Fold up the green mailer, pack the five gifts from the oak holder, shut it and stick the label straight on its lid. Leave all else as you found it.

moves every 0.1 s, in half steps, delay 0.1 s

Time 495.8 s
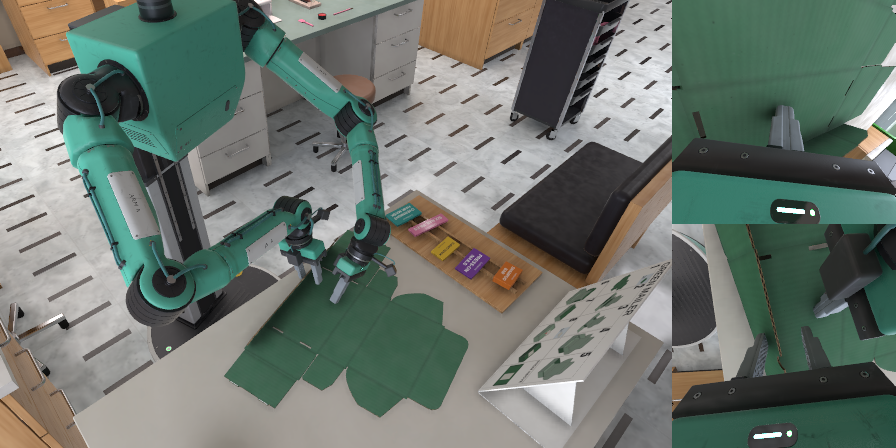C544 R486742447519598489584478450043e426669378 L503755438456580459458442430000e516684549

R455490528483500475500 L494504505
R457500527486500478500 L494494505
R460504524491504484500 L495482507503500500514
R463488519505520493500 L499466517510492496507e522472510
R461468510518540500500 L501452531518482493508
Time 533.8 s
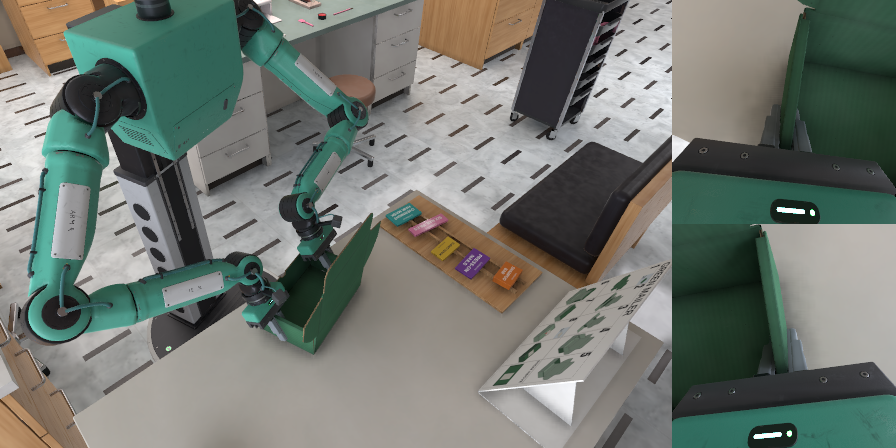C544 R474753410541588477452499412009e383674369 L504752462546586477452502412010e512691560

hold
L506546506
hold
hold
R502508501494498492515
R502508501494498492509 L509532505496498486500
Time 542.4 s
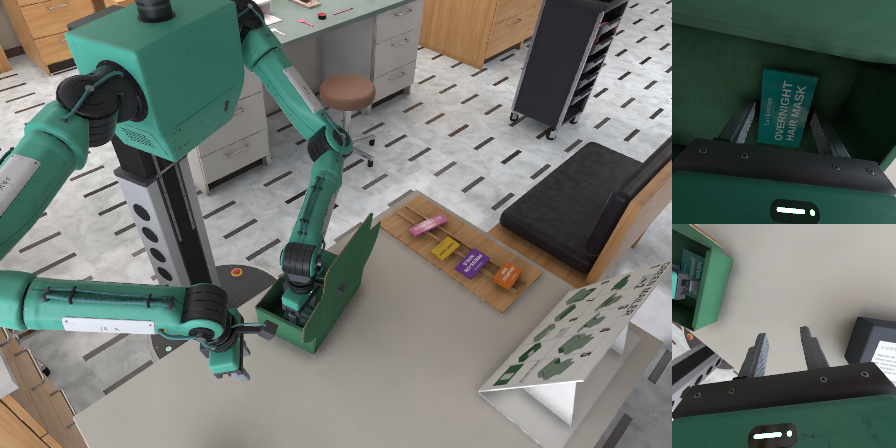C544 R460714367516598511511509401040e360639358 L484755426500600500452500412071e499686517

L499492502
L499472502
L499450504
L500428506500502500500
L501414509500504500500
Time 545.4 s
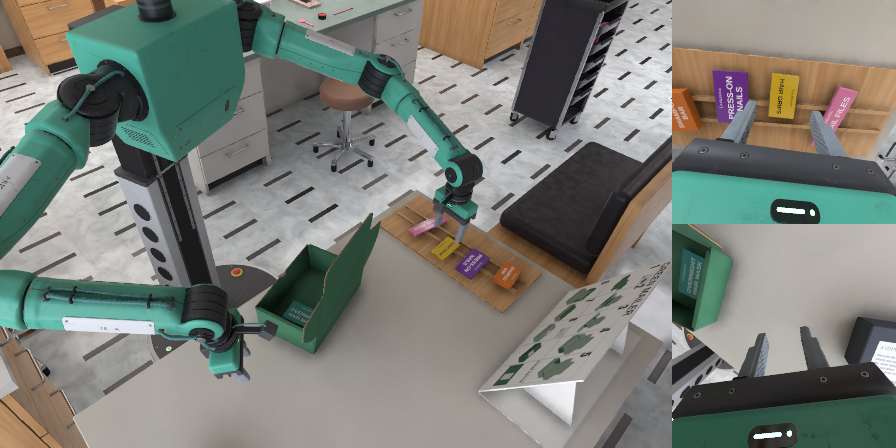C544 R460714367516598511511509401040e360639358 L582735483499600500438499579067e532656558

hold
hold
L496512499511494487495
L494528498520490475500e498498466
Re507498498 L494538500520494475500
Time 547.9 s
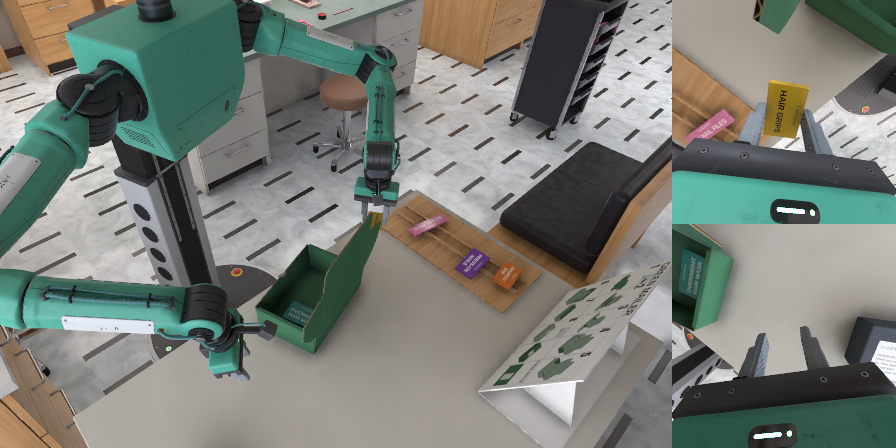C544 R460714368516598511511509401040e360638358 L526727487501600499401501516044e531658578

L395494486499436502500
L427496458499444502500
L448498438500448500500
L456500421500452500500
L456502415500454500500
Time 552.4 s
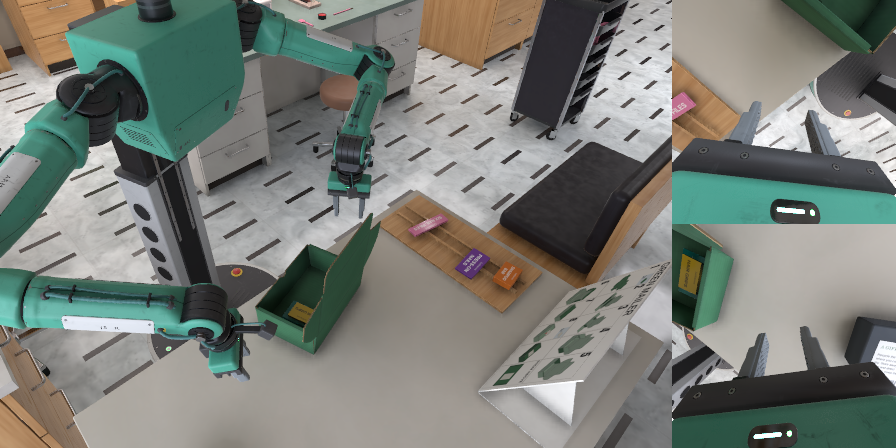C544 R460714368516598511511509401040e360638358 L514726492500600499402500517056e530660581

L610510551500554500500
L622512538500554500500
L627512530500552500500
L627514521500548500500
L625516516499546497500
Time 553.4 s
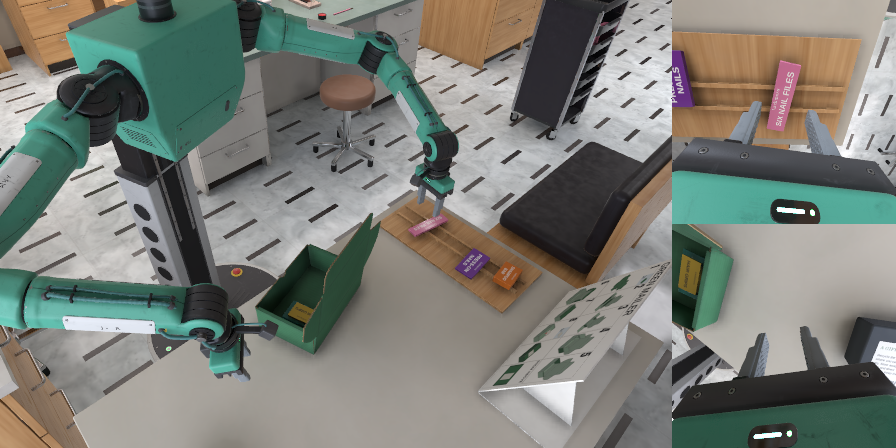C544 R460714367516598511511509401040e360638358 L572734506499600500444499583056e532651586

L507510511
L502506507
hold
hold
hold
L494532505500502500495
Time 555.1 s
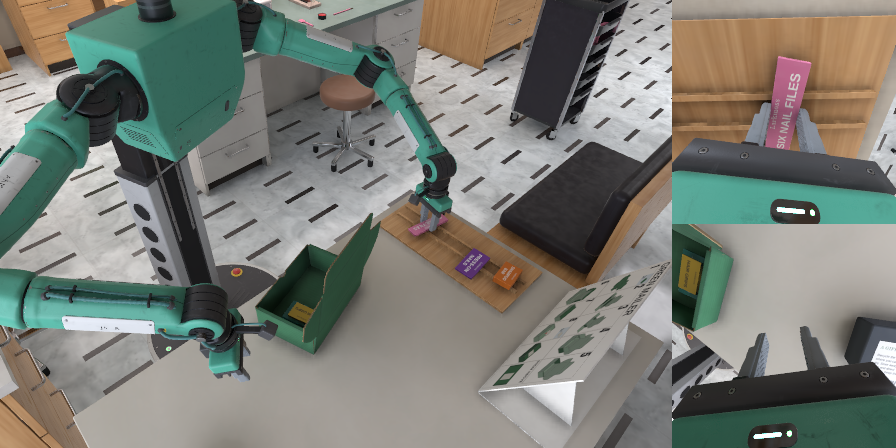C544 R460714367516598511511509401040e360638358 L573752508500600500447500585033e530660582

L460422475500490500500e511462512
L421396452500480500500
L392412451500466500500
L376446461499452502500
L364468474499438502500
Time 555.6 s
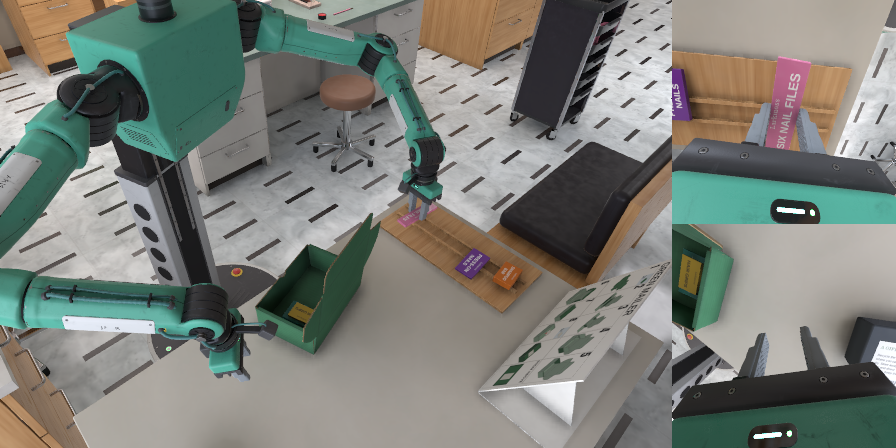C544 R460714368516598511511509401040e360638358 L559733500501600500435501576033e532653586

L355476482499426502500e496514501
L355482482499420502500
L359484474501418503500
L380488460501424503500
L404492445500432500500
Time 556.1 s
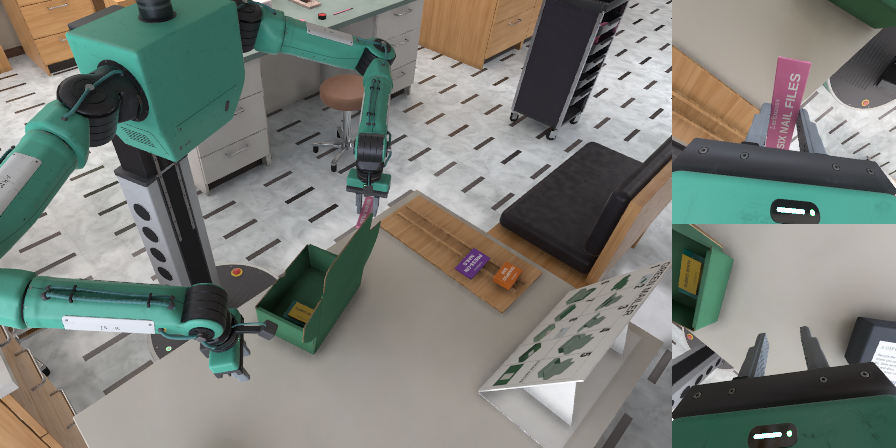C544 R460714368516598511511509401040e360638358 L522727493500600500402500518033e530658585

L424498428500438500500
L440500416499444502500
L449500408499448502500e486530399
L448500406498450499500
L449500402499450497500
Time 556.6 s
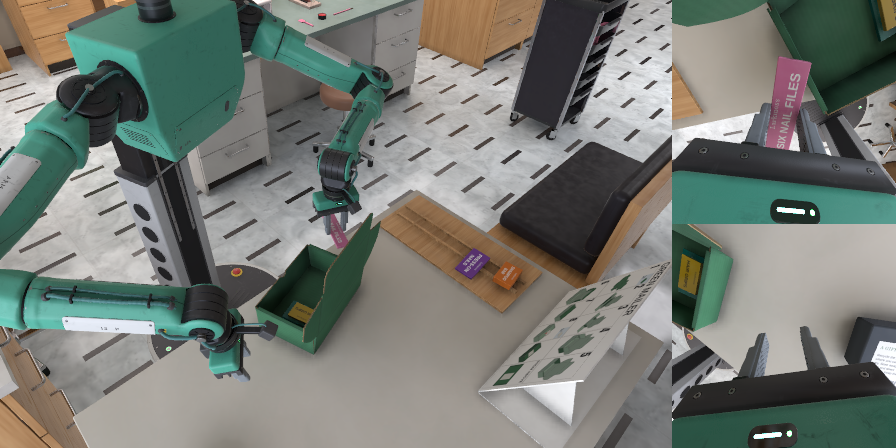C544 R460714367516598511511509401040e360638358 L502726472499600500407500462033e528668562

L450502398498452499500
L453504391498452499500
L455508389498454499500
L458512386498454499500e441510387
L463514390498458499500e439502393
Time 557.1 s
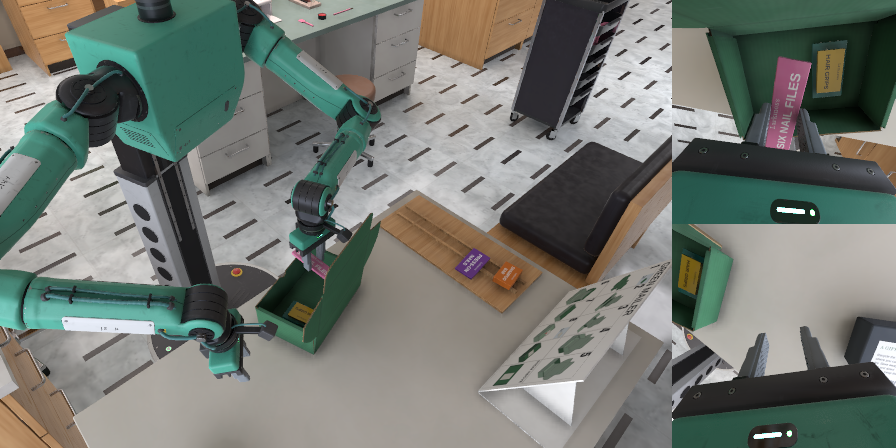C544 R460714367516598511511509401040e360638358 L489728443500600500434500425033e516676532

L478510430498474499500
hold
L503498503
hold
hold
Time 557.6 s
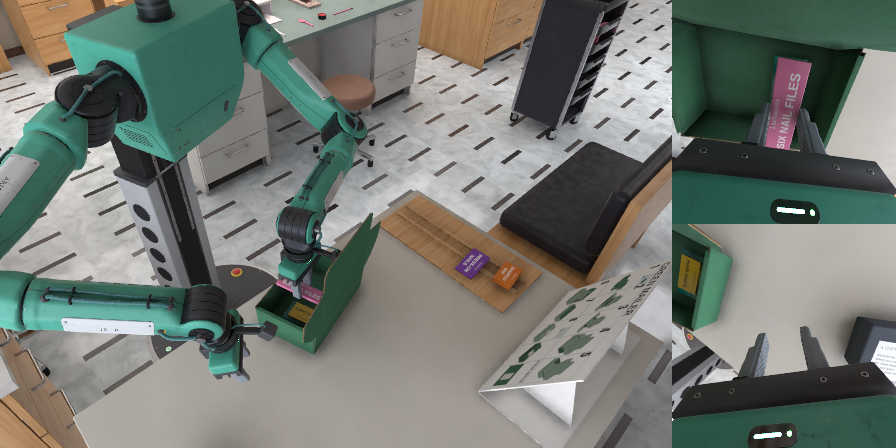C544 R460714367516598511511509401040e361638358 L484730428500600500450500413033e508676518

hold
L499524497500498500500
L500548494
L499560496500498500500
L501558498
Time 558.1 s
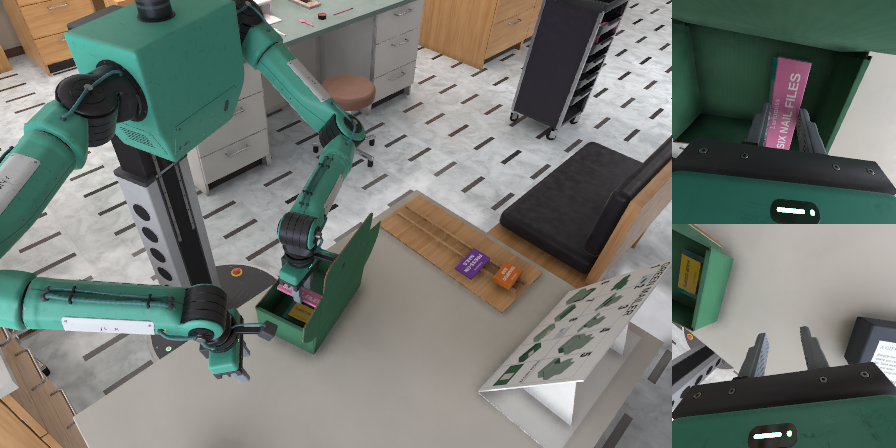C544 R460714367516598511511509401040e360638358 L484735427500600500451500413033e506678517

L500558500
L500554500
L499538502
L499520502498500499515
hold
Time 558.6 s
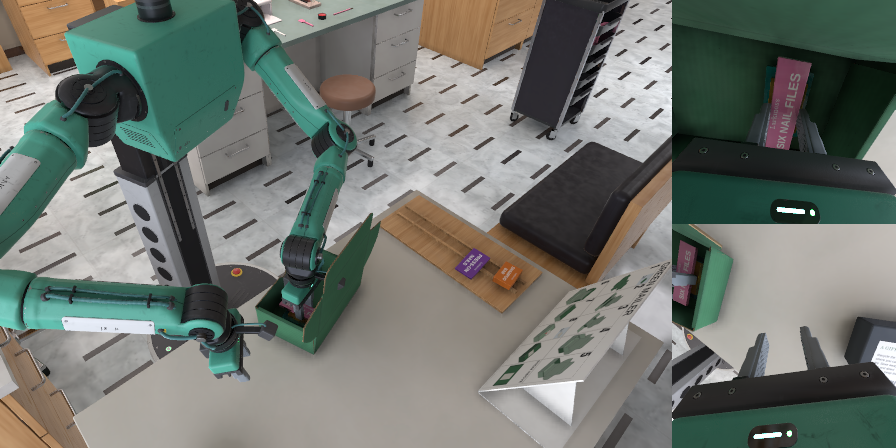C544 R460714367516598511511509401040e361638358 L484750426500600500451500413033e501684517

L499500504
hold
L499494502
L499478502e509486492
L499456502
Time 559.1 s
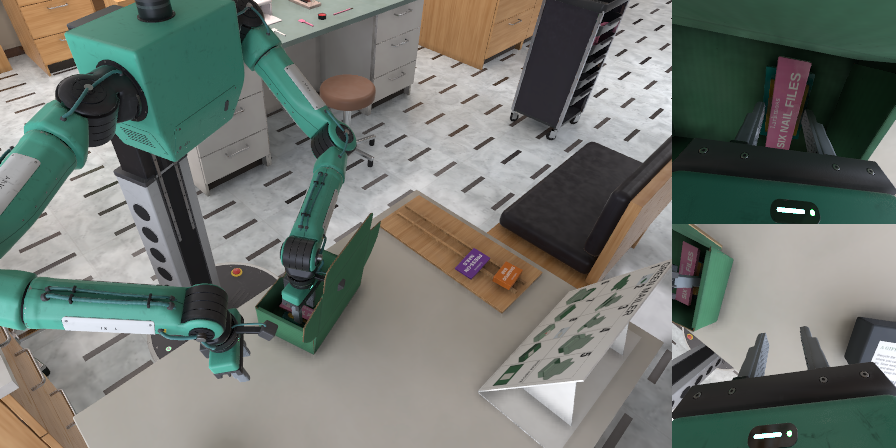C544 R460714367516598511511509401040e361638358 L484750426500600500451500413048e501684517

L500440506
L501432511500502500500
L502432513500504500500
L504440520500508500505
L515456545502518501500
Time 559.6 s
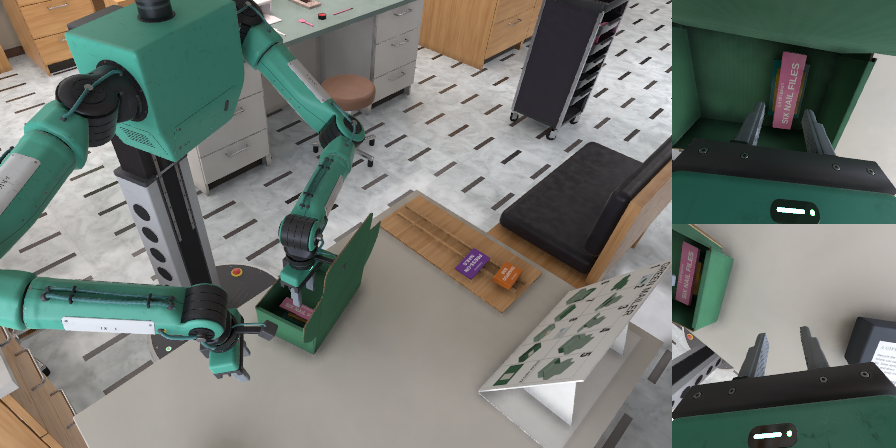C544 R460714367516598511511509401040e361638358 L485734428500600499449499414048e507679519

L530470579502532501511e551482564
L548478622500552500500e569476606
L562482656500570500510e576470646
L572484676500582500500e569460668
L572488676502586501504e553450672
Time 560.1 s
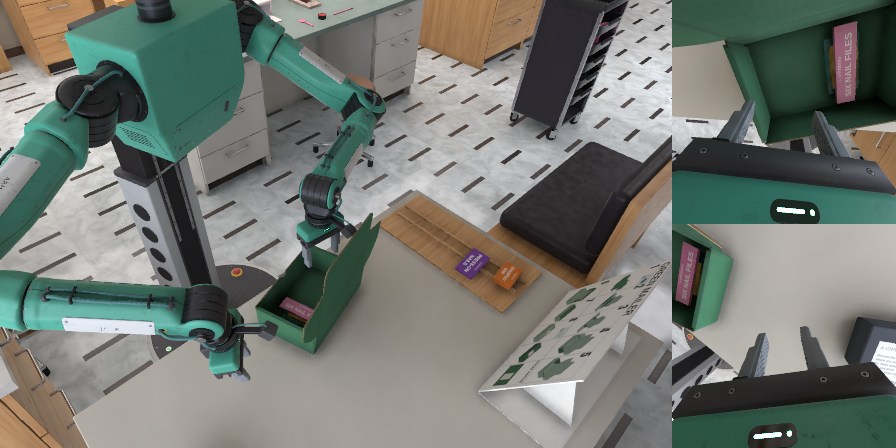C544 R460714368516598511511509401040e361638358 L497727457501600499416500445073e522673542

L563490652502582501500e534448651
L559494626502576501500e519450626
L568498582502572501500
L587504542502570501500
L615508509502570501500
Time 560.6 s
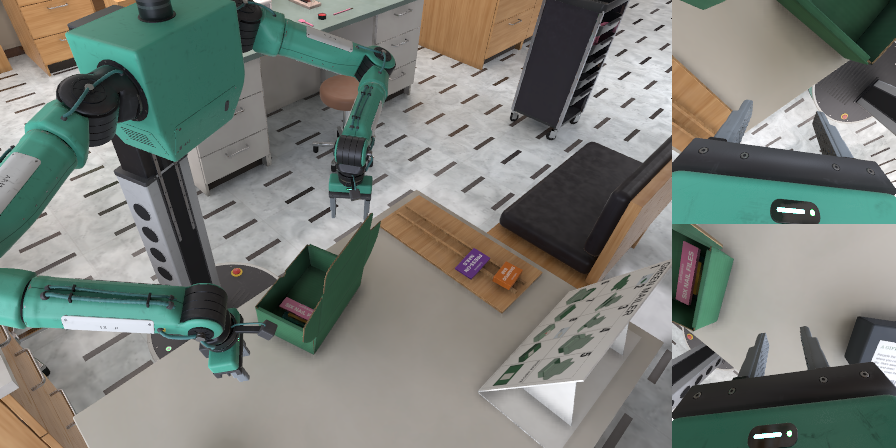C544 R460714368516598511511509401040e360638358 L515726489500600499401500515077e530660579

L640510489500574500500
L648510477500570500500
L643510474501564498500e512478449
L610510478499548497500
L577508489499532497500
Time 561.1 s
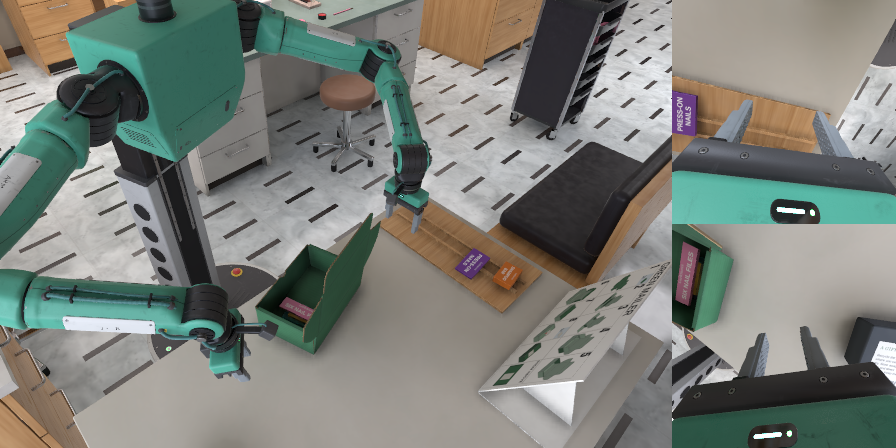C544 R460714367516598511511509401040e360638358 L552729485499600500429499570077e533653575

L542510501
L517508507499504497500
L503506509
L498502506
hold
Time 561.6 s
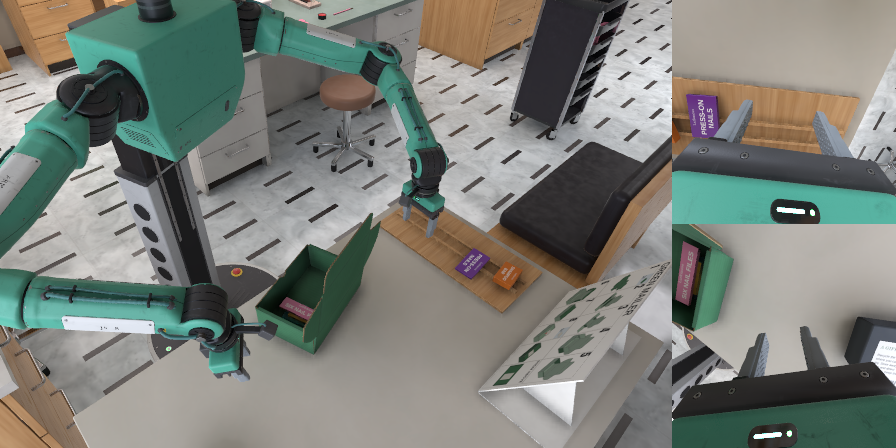C544 R460714368516598511511509401040e360638358 L560731485500600500436500577077e533653571

hold
hold
B506501500
B517502500
B528503500
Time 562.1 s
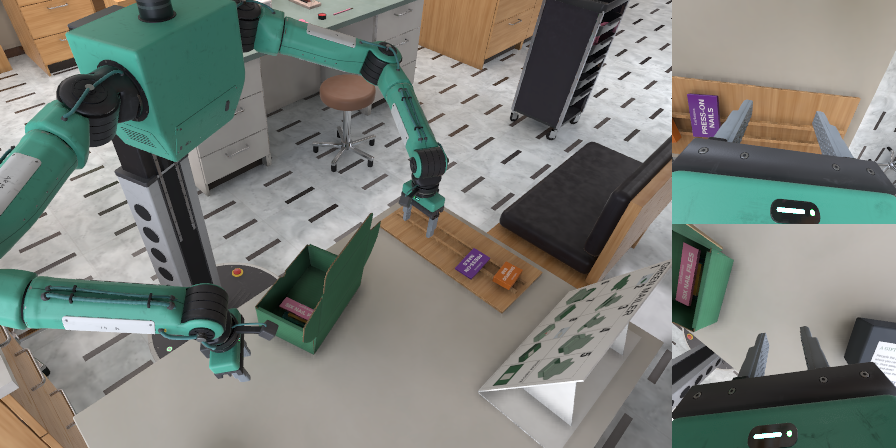C544 R461714367516598511511509401040e361638358 L561731484500600500436500577077e534653571

B537504500
B545505500
B549505499
B550505499
B547505500
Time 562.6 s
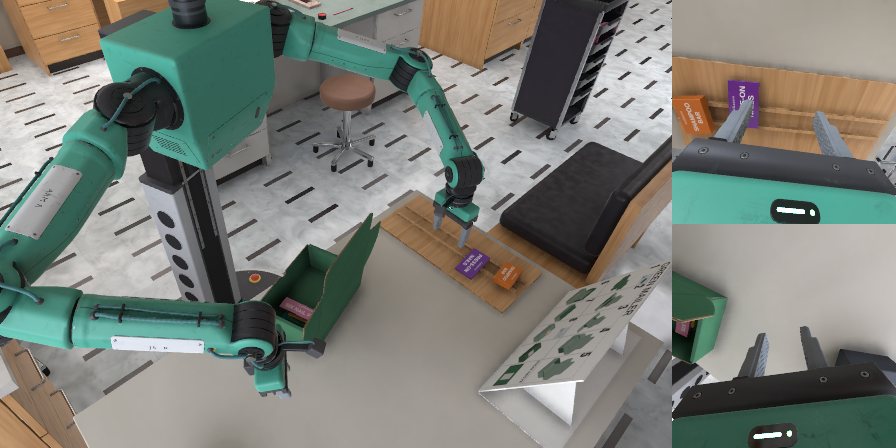C544 R483714358516598511511509401040e381638350 L583732475500600500436500577077e554653563

B542505500
B535504500
B524503500
B513501500
hold
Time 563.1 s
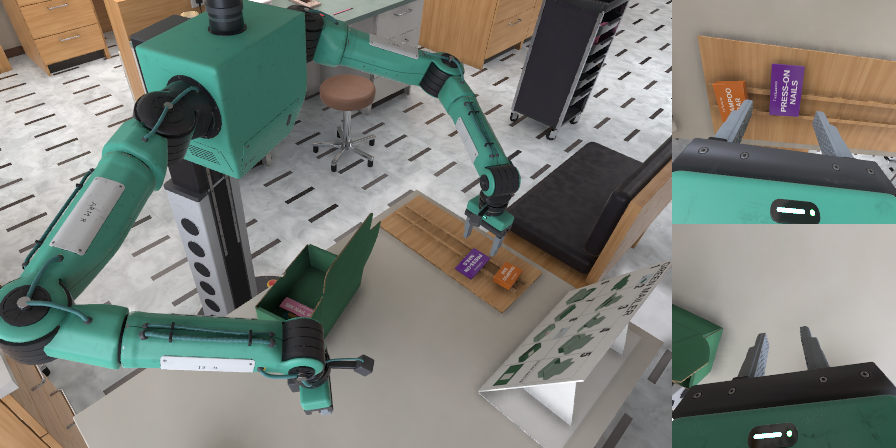C544 R500715352516598511511509401040e399638343 L601732468500600500436500577077e573653556

hold
hold
hold
hold
hold
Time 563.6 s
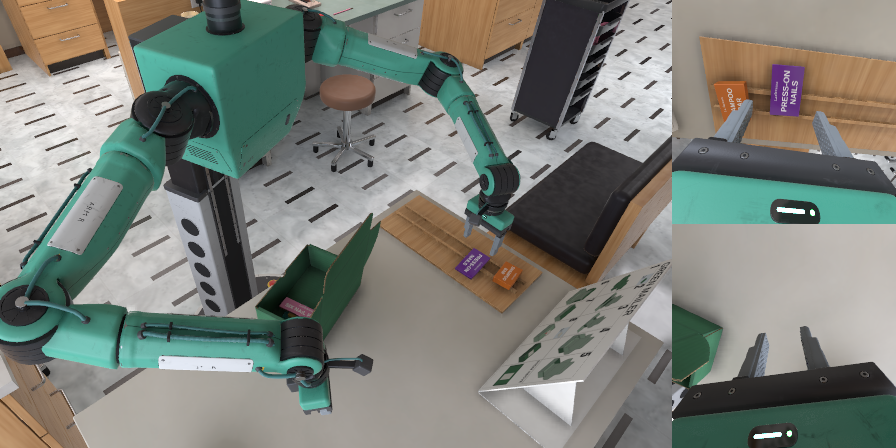C544 R500714352516598511511509401040e400638343 L600731468500600500436500577077e574653555

hold
hold
hold
L497504501501498498495
L491530501511492487500
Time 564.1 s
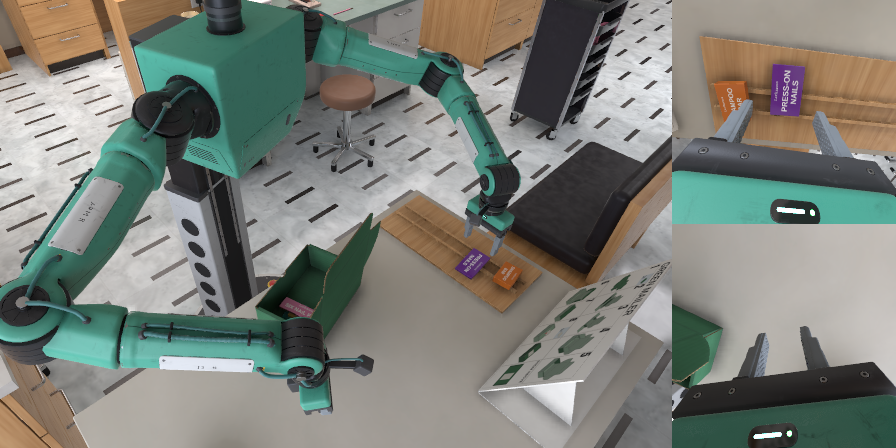C544 R500714352516598511511509401040e400638343 L600731468500600500436500577076e574653555

L485556502522486477500
L487556500522490477500
L496548501516496482500
L502548507
L507550513
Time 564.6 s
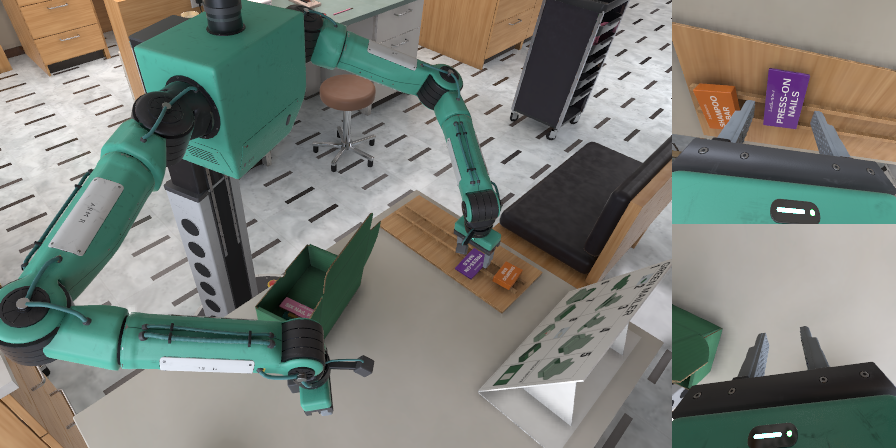C544 R500714351516598511511509401040e400638343 L598745468516598515431500572072e572658546

L507536511
L503520505500500500474
hold
hold
hold
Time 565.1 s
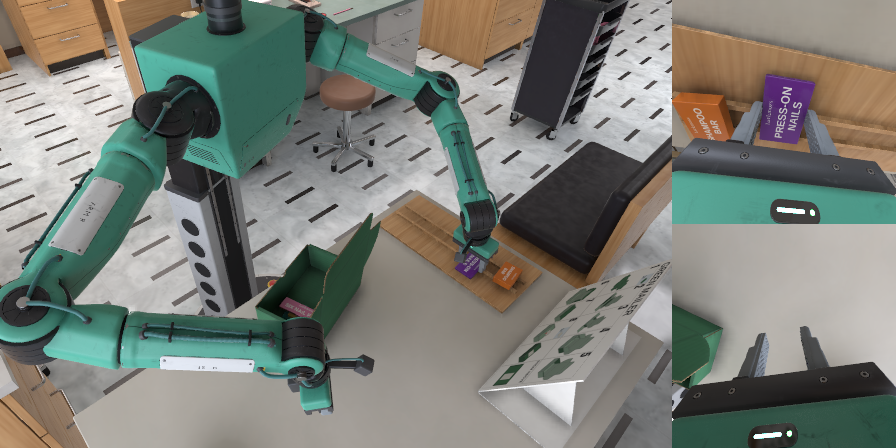C544 R500714352516598511511509401040e400638343 L599752469516598516431499572053e571662545

L499496502
L498482499
L487460500497498501490e508480509
L457426512480490517500e514470557
L423400526468480530500e508470607
L397412541474472523500e500478607
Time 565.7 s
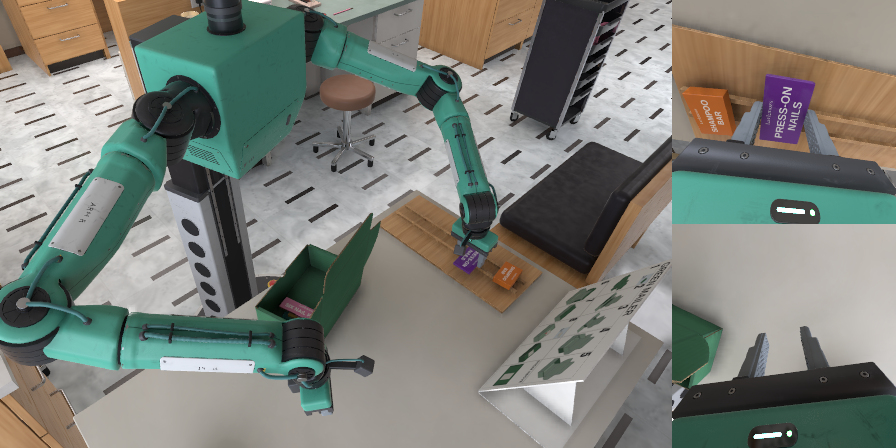C544 R500715351516598511511510401040e400638343 L595743469511599511428500570053e572658551

L376444549490468512500
L359468550499466504500
L353478548501462503500
L353484546501458503500
L361488542501456503500
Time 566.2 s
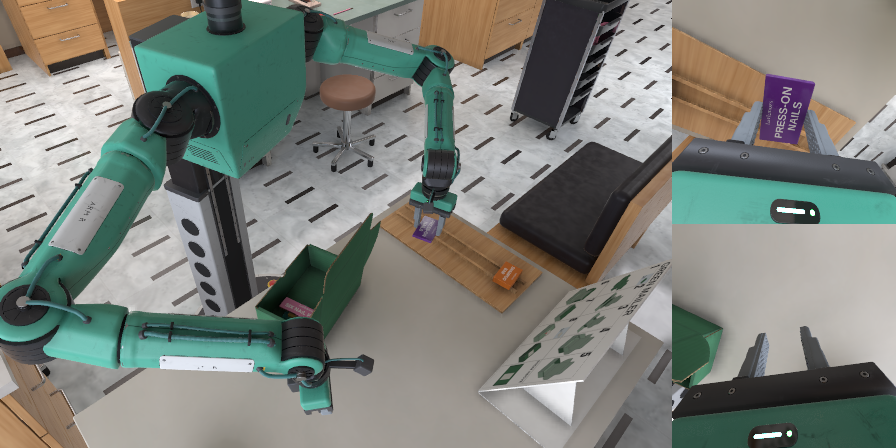C544 R500714352516598511511509401040e400638343 L562729481501600500411501545053e570656573

L365492531499452502500e485534500
L367494515500446500500e488544477
L368494499502440501500e484560451
L371494485501438503500e479572433
L390494470499440502500
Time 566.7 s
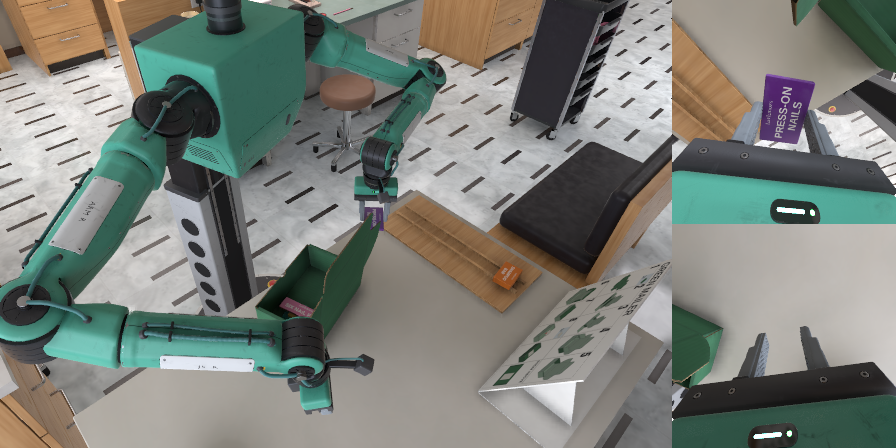C544 R500714352516598511511509401040e401638343 L526726487500600500400500499053e566668570

L411496457500442500500
L435498446500446500500
L453502435500450500500
L463504430498452499500e471532420
L466506429498454499500e482510417
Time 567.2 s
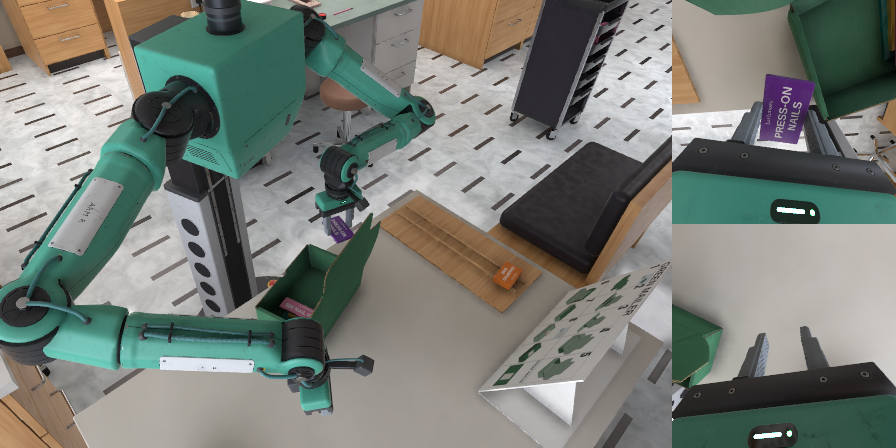C544 R500714352516598511511509401040e401638343 L504726474500600501414500449053e558685548

L468508429498458499500e481510421
L471510426497458501500e468520427
L477512419499458502500
L483512421500464500500
L490506451498478499500
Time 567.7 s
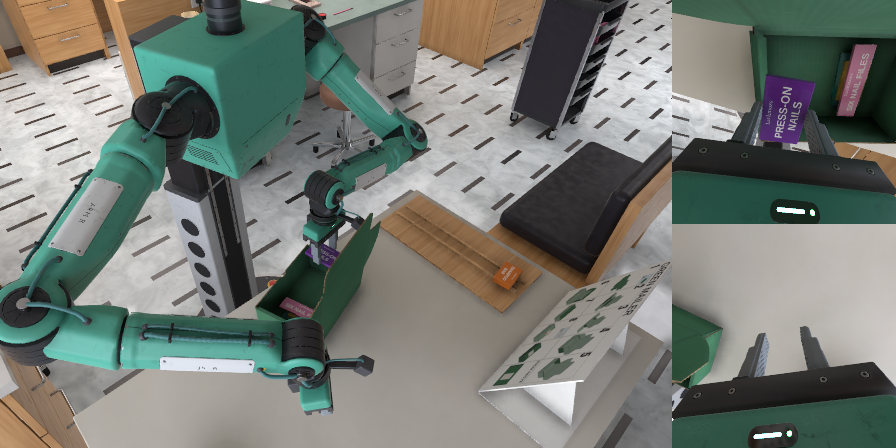C544 R500714352516598511511509401040e401638342 L496729453500600501442500418053e550690527

L497500484
hold
hold
hold
hold
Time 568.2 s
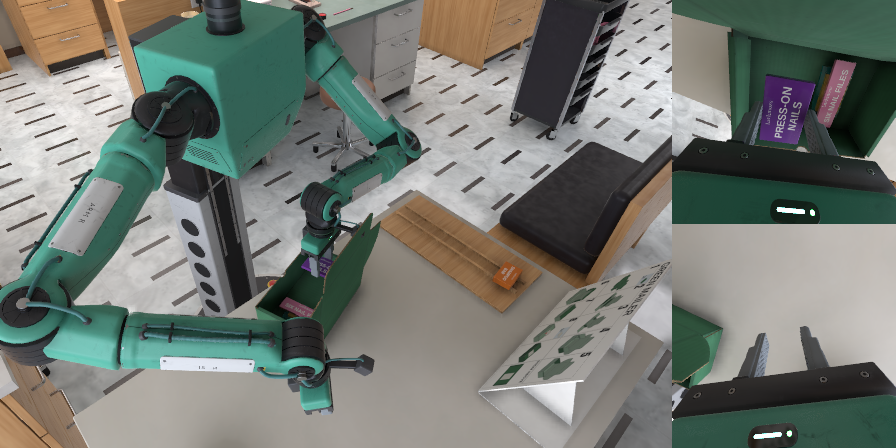C544 R500714352516598511511509401040e401638342 L495730446500600500450500413053e546692522

L499536497500498500500
L500572494
L499582496500498500500
L499574497
L500566500e489512507
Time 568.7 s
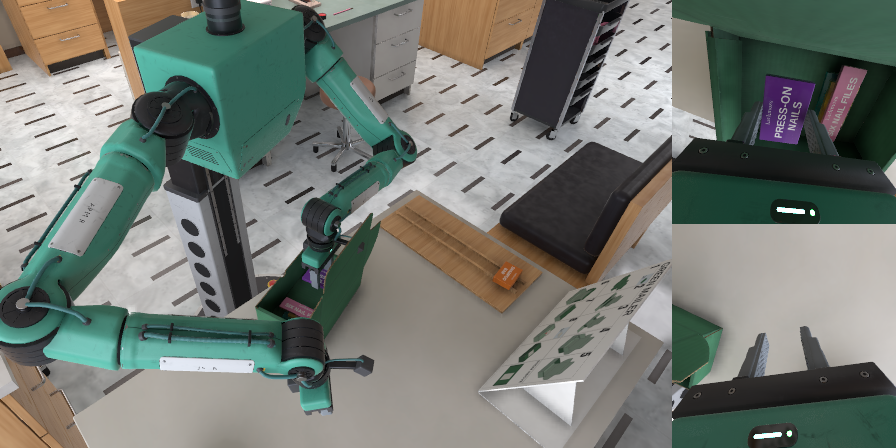C544 R500714352516598511511509401040e401638342 L495742445500600500451500413053e543695524

L499556502
L499538502
L499520504500500500515
L499508502
hold
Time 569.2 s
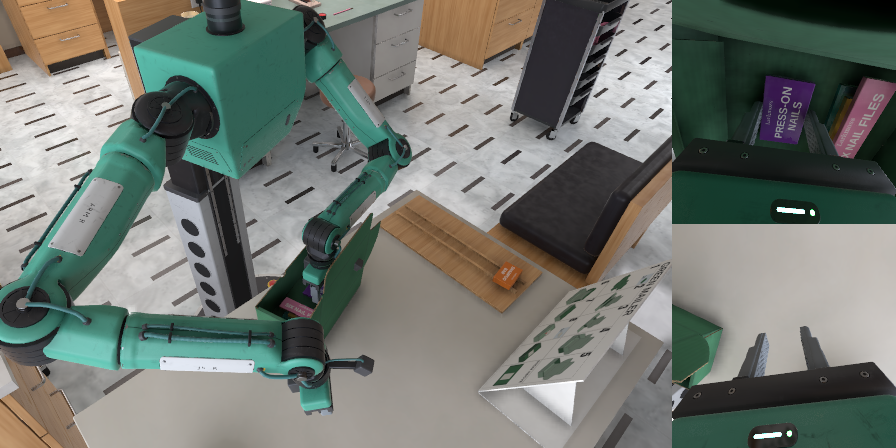C544 R500714352516598511511509401040e401638342 L495755444500600500451500413059e541698525

L499498502
L499494504498500499505
L501476503
L501454503
L499430504
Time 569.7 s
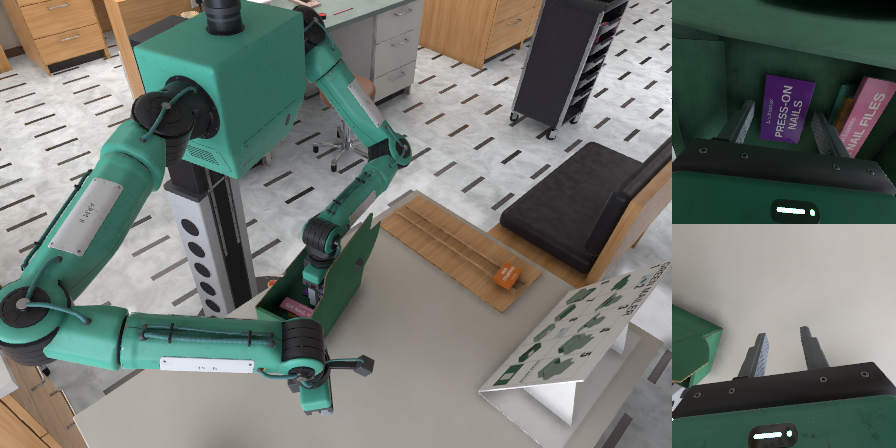C544 R500714352516598511511509401040e401638342 L495753445500600500451500413073e541698526

L500416508500502500500e522474484
L502414513502504501500
L507422519500508500500
L512444542500518500500
L520464569501530498500
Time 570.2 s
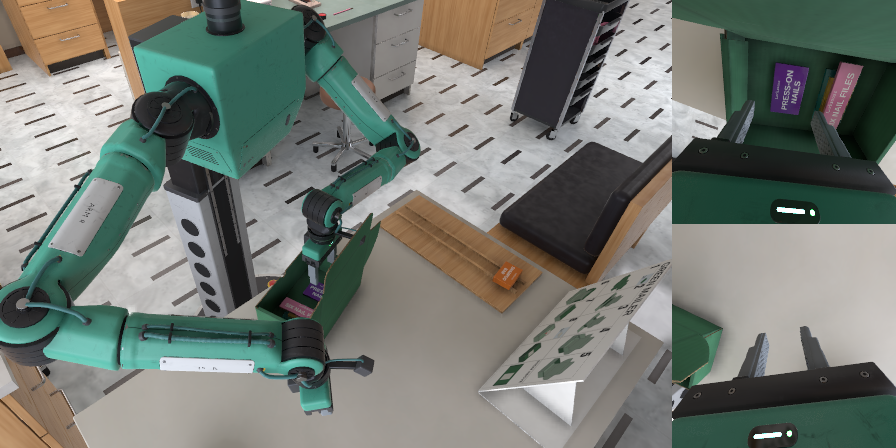C544 R500714351516598511511509401040e401638343 L496733447500600500449500414073e547692524

L532476600501544498500
L538480619500556500500e560450603
L543486624502562501500
L548490614502562501500
L562496589502560501500
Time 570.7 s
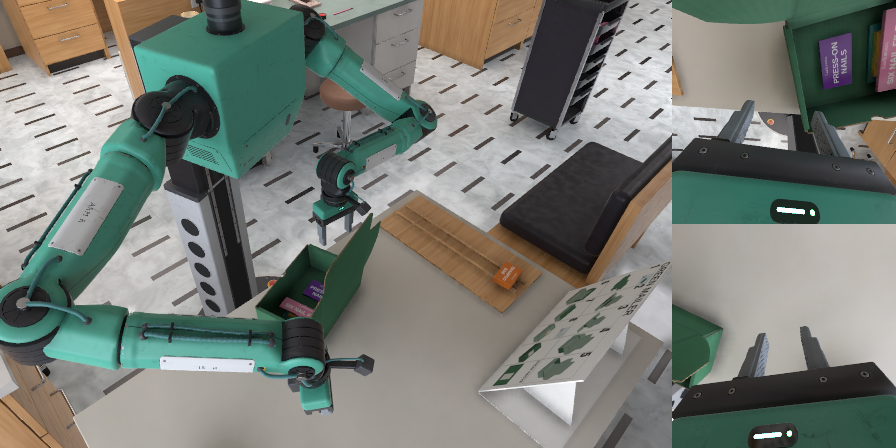C544 R500714352516598511511509401040e401638343 L505726473501600499417500444073e560681547

L580500565502558501500
L603502540502556501500
L625504522500556500500
L628504505500552500500
L626506491500546500500e516446522
